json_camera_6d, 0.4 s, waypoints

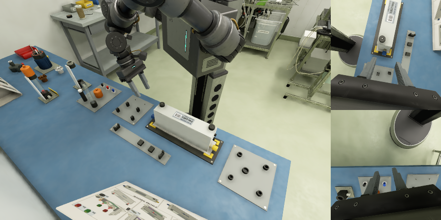R -245 -267 933, 4 68 73, 93 25 -28, 34. L -99 -85 675, 38 78 49, -56 62 -54, 50. Base. Camera 623, -4 -68 -73
{"right": {"position": [-0.245, -0.267, 0.933], "rotation": [0.373, -0.691, 0.619, 0.927, 0.247, -0.283], "gripper": 0.034}, "left": {"position": [-0.099, -0.085, 0.675], "rotation": [0.731, 0.068, -0.678, -0.563, 0.622, -0.545], "gripper": 0.050}, "base": [0.000, 0.000, 0.000]}

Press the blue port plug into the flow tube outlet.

{"right": {"position": [-0.244, -0.267, 0.933], "rotation": [0.376, -0.689, 0.619, 0.926, 0.248, -0.286], "gripper": 0.034}, "left": {"position": [-0.103, -0.088, 0.675], "rotation": [0.746, 0.097, -0.659, -0.561, 0.623, -0.545], "gripper": 0.050}, "base": [0.000, 0.000, 0.000]}
